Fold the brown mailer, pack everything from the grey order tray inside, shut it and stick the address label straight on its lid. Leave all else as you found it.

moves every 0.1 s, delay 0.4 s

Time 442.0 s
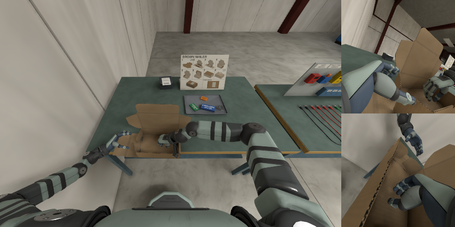C550 R491666326501600505406499534020t513523605i518555605m503555606r489556602e579594303 L442650328598518504500522402070t513503605i517421607m503418605r489419602e383605247 E500550

R501509499i500501500 L511522499499502506500t500501500i500495498m500501500
L517512500t500503500i500498499
Rt500503499 L521504501i501498498m500498500
L522501501
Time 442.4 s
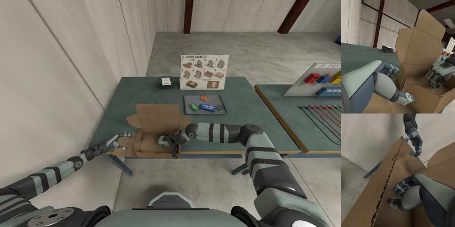C550 R491670327500600505406499534021t513522605i518555605m503555606r489556602e578596303 L441657328593537496490516402067t513500604i517420607m503420605r489420602e381600250 E500550

L523500500i501497498e503507500
Rt501504500 L523499499i500496498
Rt501503500 L523499499t500493501m500502500
Rt501509499i500498500m500498499 L524499500t501479500i500504501m500507500
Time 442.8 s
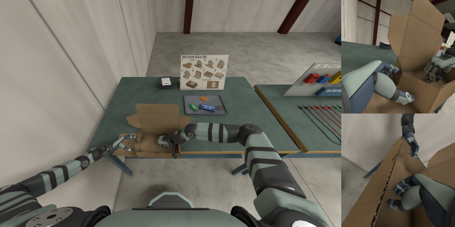C550 R490670327501600505406499534022t512521605i518555605m503555606r489556602e577596304 L448662329591540495488515402067t513500605i517421607m503421605r489420602e383603254 E500550

Rt502515496i500494498m500496498 L524500499t502465496i500512501m500511499
Rt502517495i499493498 L523501499t503468494i500514501
Rt501515496 L518500500t501487498i500513498m500503500
Rt500500501i500505502m500504501 L509499500t500509502i500501498m500497501
